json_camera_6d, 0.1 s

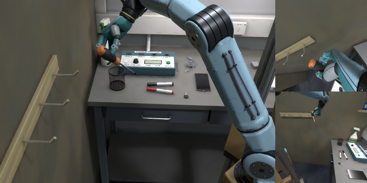R -100 -131 1175, -8 92 -37, -78 18 60, 23, tips 14 28 124, 24 66 125, 5 66 126, -10 43 55, -22 42 51. Camera 1064, 0 -79 -61
{"arm": {"position": [-0.100, -0.131, 1.175], "rotation": [-0.617, -0.339, -0.711, -0.783, 0.175, 0.596], "gripper": 0.023, "thumb": [0.014, 0.028, 0.124], "index": [0.024, 0.066, 0.125], "middle": [0.005, 0.066, 0.126], "ring": [-0.010, 0.043, 0.055], "little": [-0.022, 0.042, 0.051]}}

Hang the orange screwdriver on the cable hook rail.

{"arm": {"position": [-0.117, -0.110, 1.139], "rotation": [-0.665, -0.422, -0.616, -0.740, 0.257, 0.622], "gripper": 0.008, "thumb": [0.018, 0.064, 0.108], "index": [0.022, 0.048, 0.118], "middle": [0.005, 0.046, 0.117], "ring": [-0.010, 0.042, 0.056], "little": [-0.022, 0.042, 0.051]}}
